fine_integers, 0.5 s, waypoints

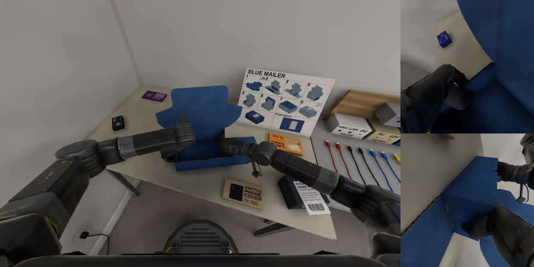R 495 -118 839, 82 11 -57, -14 99 -1, 0, tips 16 39 124, 22 51 126, 4 50 124, -13 48 122, -28 49 109. L 446 121 828, 16 -18 -97, -8 -98 17, 8, tips 15 -28 124, 21 -52 124, 4 -50 124, -13 -49 122, -28 -50 110. Base. Head 0 49. Camera 78 -1 1411, 65 0 -76, 0 -100 0
49466,-11850,83935,-1592,21674,638,0,1570,3853,12391,2241,5137,12571,404,5021,12374,-1277,4839,12220,-2848,4855,10921,44586,12137,82754,29513,-978,2496,809,1500,-2763,12399,2109,-5166,12447,416,-4978,12370,-1267,-4863,12199,-2798,-5019,10964,0,0,0,-20,8486

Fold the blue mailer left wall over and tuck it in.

49435,-11906,83240,-1625,21520,655,0,1453,6234,11317,1974,3688,11954,451,4507,12089,-1179,4566,12109,-2800,4788,10896,44604,12263,82702,29509,-967,2503,0,1598,-3912,12196,2043,-4540,12328,416,-4679,12369,-1267,-4663,12199,-2798,-4918,10964,2,0,3,-4,8483
